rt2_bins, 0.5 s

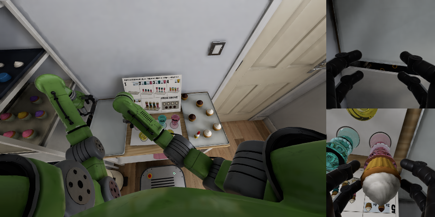R 454 147 153, 22 3 -98, -14 99 0, 59, tips 18 -38 146, 18 37 146, -18 38 147, -18 -37 147. L 510 407 229, 21 0 -98, -98 0 -21, 57, tips 18 36 147, 18 -36 147, -18 -36 147, -18 36 147. Base. Camera 103 -4 783, 54 -5 -84, -9 -100 0

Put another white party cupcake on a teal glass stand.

0 128 127 144 128 128 128 120 128 126 128 128 129 128 128 129 128 128 127 128 128 128 128 128 128 128 141 128 128 128 128 128 128 128 128 128 128 128 128 128 128 128
